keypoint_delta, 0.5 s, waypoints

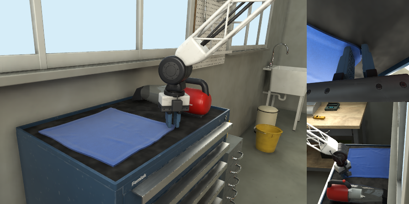R 76 291 748, 0 100 0, 98 0 19, 17. Camera 1267, 1 28 96, 100 -3 0

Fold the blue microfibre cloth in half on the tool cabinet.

R492502499516500502483500496
